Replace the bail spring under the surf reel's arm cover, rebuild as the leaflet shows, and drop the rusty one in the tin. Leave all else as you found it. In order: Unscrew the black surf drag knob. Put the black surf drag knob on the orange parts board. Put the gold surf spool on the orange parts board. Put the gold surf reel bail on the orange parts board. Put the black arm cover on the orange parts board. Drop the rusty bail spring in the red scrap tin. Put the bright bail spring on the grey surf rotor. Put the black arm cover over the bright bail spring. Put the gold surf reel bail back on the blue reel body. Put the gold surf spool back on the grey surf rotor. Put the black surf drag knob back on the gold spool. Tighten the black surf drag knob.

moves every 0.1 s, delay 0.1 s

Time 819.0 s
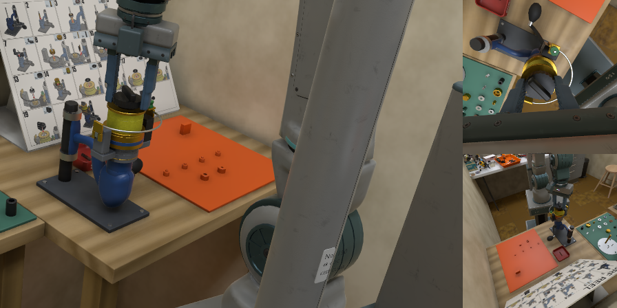C525 R477594476499600500597501477043e533503415

R500500499500556499500
R500499500500556499500
R500499500500556499500
R499499500500556500500
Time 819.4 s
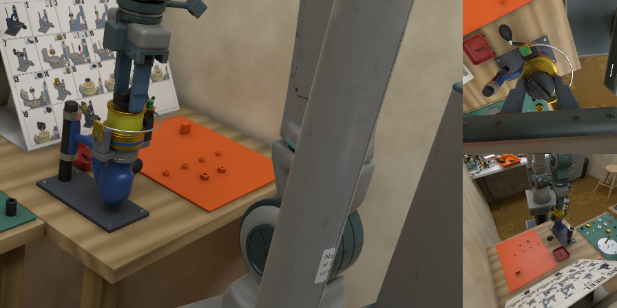C525 R477594476499600501549501413043e533503415

R499499500500557500500
R499499500499557500500
R499499500499544500500
R499499500500521500500
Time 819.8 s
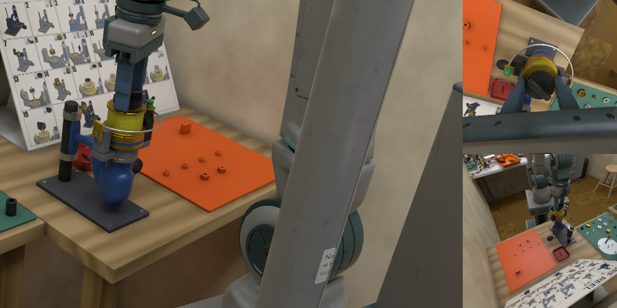C525 R477594476500600501470500405043e533503415

hold
hold
R499499500500500500515
R499499500499500500512
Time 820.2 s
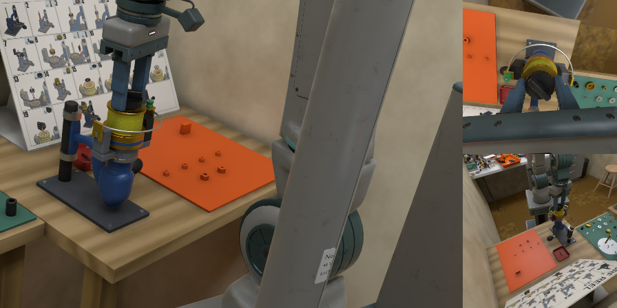C525 R477594476500600501460500408043e533503415

hold
hold
R501500500500496500500
R501500500500477500500
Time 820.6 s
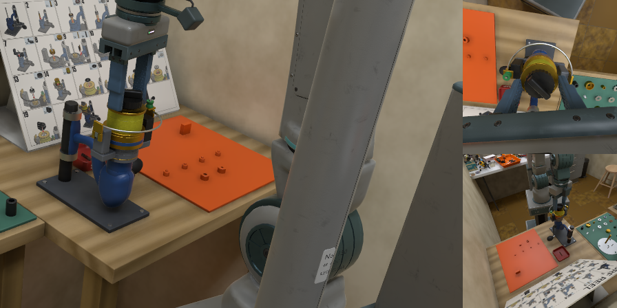C525 R477594476500600500460500408055e533503415

R500500500500456500500
R500500500500446500500
R500500500500444500500
R500500500500444501500
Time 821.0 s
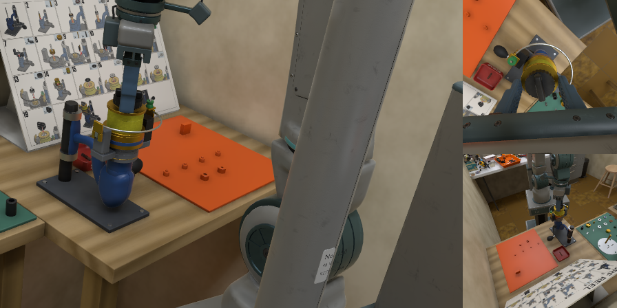C525 R477594476500600500523500403055e533503415

R500500500500444501500
R500500500500444500500
R500500500500444500500
R500500500500444500500
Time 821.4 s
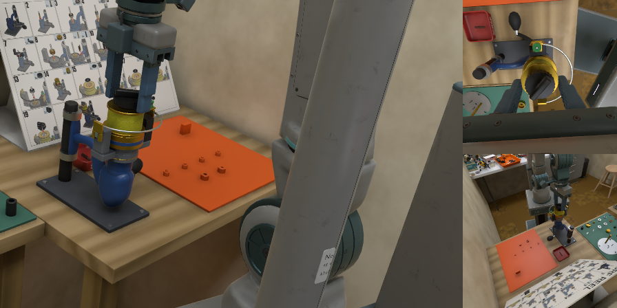C525 R477594476499600500587501451055e533503415

R500500500500444500500
R500500500500443500500
R500500500500443500500
R500500500500444500500
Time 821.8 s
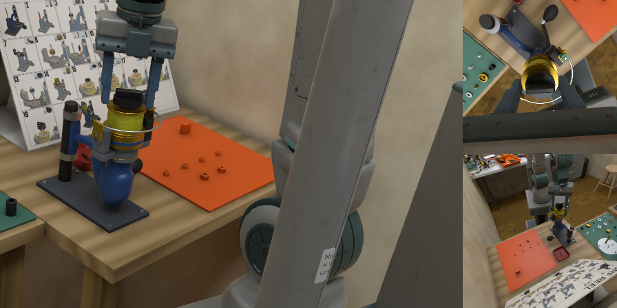C525 R477594476499600500595501533055e533503415

R500500500500444500500
R500500500500444500500
R500500500500444500500
R500500500500444500500
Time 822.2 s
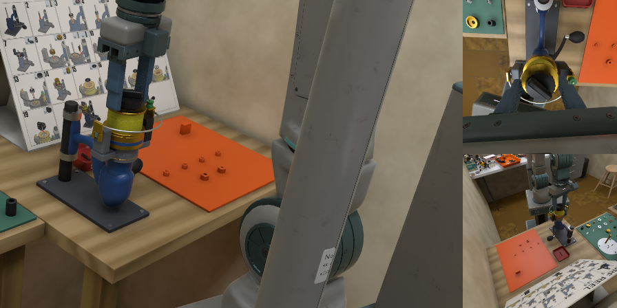C525 R477594476499600500540500592055e533503415

R500500500500444500500
R501500500500444500500
R501500500500444500500
R500500500500444500500
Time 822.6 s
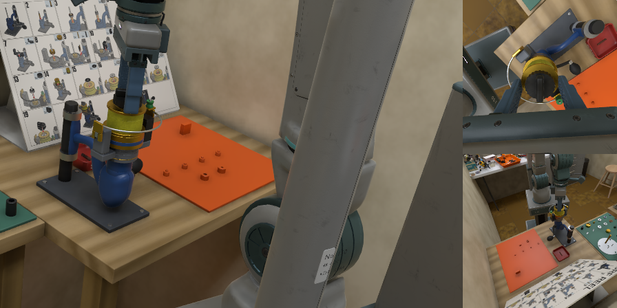C525 R477594476499600500459500591055e533503415

R500500500500448500500
R500500500500467500500
hold
R500500500500498500500
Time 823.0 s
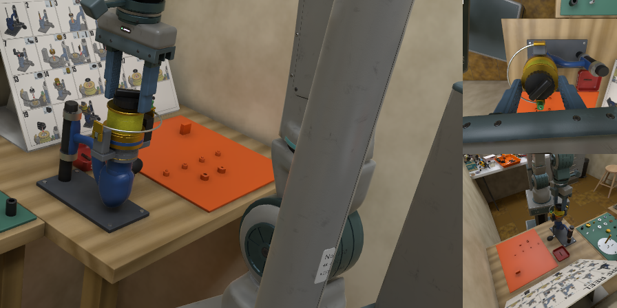C525 R477594476500600500414500551055e533503415

R500500500500500500460
R500500500500500500460
R500500500500500500460
R500500500500500500490
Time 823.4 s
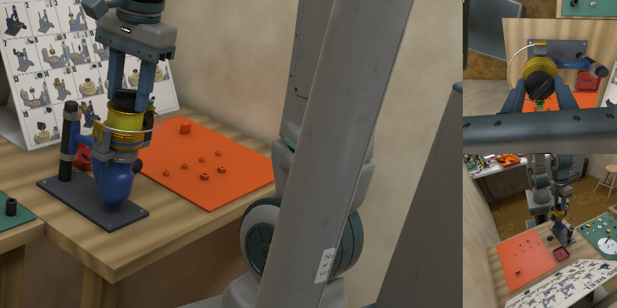C525 R477594476500600500414500551042e533503415

R500500500500504500490
R500500500500524500490
R500500500500544500500
R500500500500554500500
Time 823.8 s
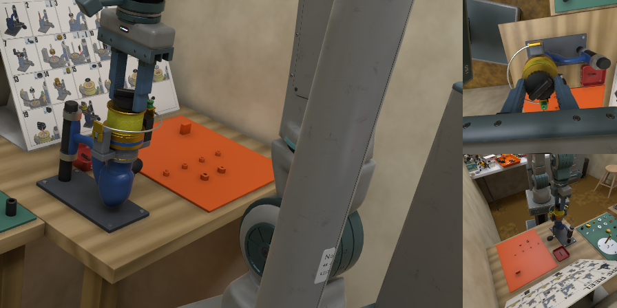C525 R477594476500600500428500570042e533503415

R500500500501556500500
R500499500501556500500
R500499500500556500500
R500499500500556500500
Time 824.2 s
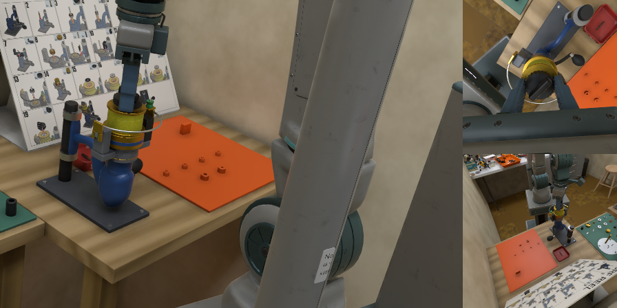C525 R477594476499600500503500600042e533503415

R500499500500556500500
R500499500500556500500
R500499500500556500500
R500499500500556499500
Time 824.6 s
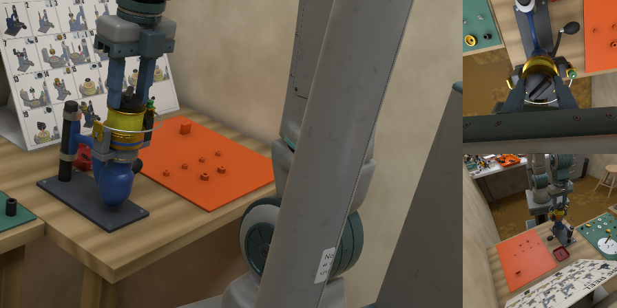C525 R477594476499600500576501565042e533503415

R500499499500556499500
R500499499500557499500
R500499499500557499500
R500499499500556499500
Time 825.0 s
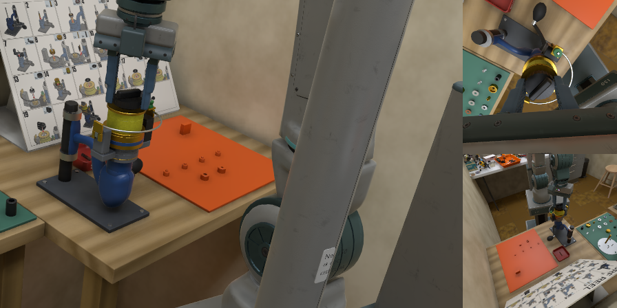C525 R477594476499600500599501487042e533503415

R500499499500556499500
R500499499500556499500
R500499500500556499500
R499499500500556499500
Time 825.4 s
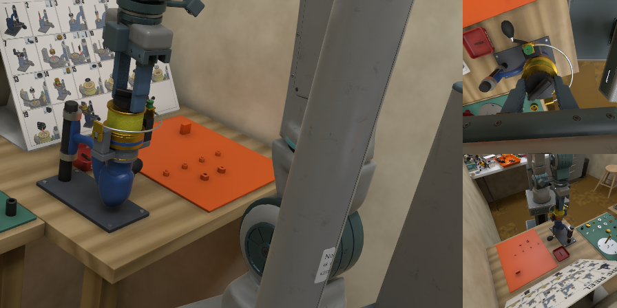C525 R477594476499600500557501418042e533503415

R499499500500556499500
R499499500499556500500
R499499500499552500500
R499499500499533500500
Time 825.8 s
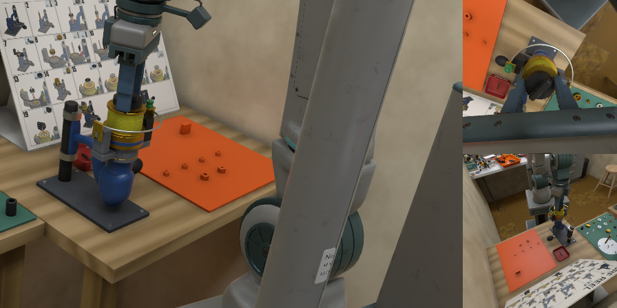C525 R477594476499600501479500402042e533503415

hold
R499499500499502500500
hold
hold
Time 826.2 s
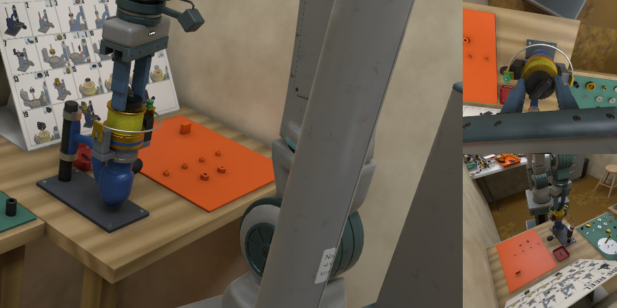C525 R477594476500600501460500409042e533503415

R499499500499500500514
R499499500499500500512
hold
R501500500500499500500
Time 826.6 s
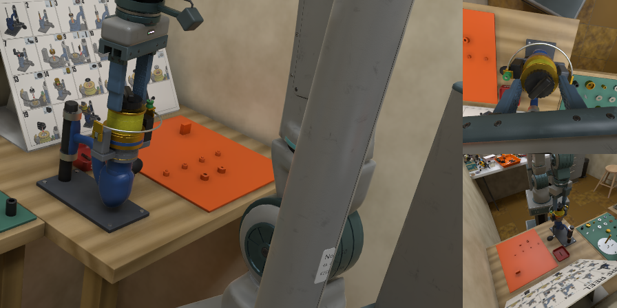C525 R477594476500600500459500409056e533503415

R501500500500496500500
R500500500500480500500
R500500500500463500500
R500500500500451500500
